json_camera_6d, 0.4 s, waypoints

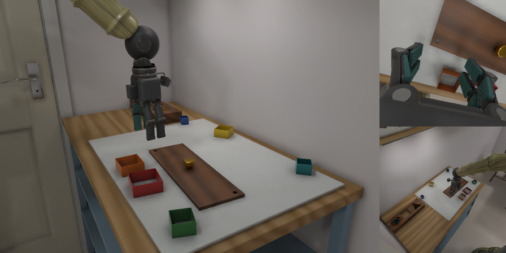R -114 8 803, 3 94 33, 51 27 -81, 80. Base. Camera 358, -2 -95 -32
{"arm": {"position": [-0.114, 0.008, 0.803], "rotation": [0.857, -0.191, 0.478, 0.514, 0.270, -0.814], "gripper": 0.080}, "base": [0.000, 0.000, 0.000]}

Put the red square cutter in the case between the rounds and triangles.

{"arm": {"position": [-0.104, 0.076, 0.654], "rotation": [0.937, -0.136, 0.321, 0.347, 0.296, -0.890], "gripper": 0.080}, "base": [0.000, 0.000, 0.000]}
